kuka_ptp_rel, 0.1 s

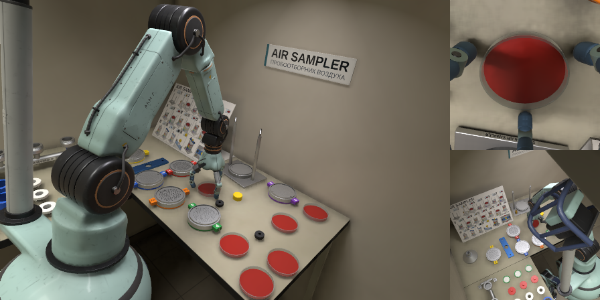R joints -2 24 116 -1 29 -59, 407 15 19, 0 0 -100, 47 88 0, 102, tips 0 -59 147, 51 29 146, -51 30 146. Torso joints 202. Base. Camera -297 -462 586, 77 47 -43, 56 -82 10

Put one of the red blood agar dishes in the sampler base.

PTP_REL {A1 -0.01, A2 0.03, A3 -0.05, A4 -0.01, A5 0.03, A6 0.02}
GRIP(102.6)
